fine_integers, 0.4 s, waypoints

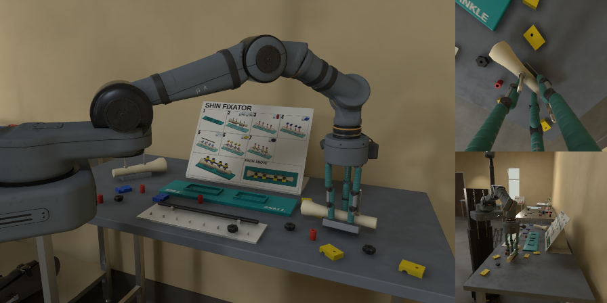R 727 -85 907, 6 -1 -100, 84 55 5, 38. Base. Camera 109 -679 1273, 43 87 -26, 90 -44 2
72697,-8549,90655,14693,27104,329,3831,0,0,0

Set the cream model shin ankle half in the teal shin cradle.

70828,-3809,92289,7611,30086,-255,2884,22,4,7
